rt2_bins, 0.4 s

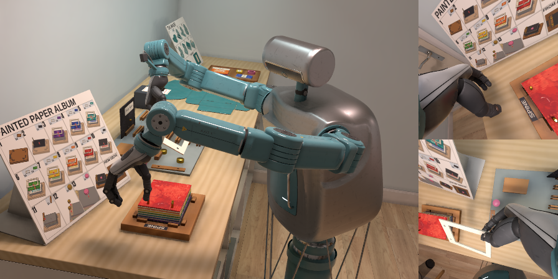R 526 -140 189, -29 85 -44, 36 -34 -87, 0, tips 15 41 123, 21 52 125, 1 52 124. L 703 261 121, -19 6 -98, -93 30 20, 50, tips 15 -14 124, 21 -79 125, 4 -79 125. Base. Camera 933 1384 717, -32 -88 -35, -95 31 9

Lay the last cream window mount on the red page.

0 147 187 112 140 158 125 255 127 128 128 128 127 127 129 127 128 128 128 128 128 128 128 122 128 128 128 128 128 128 128 128 128 128 128 128
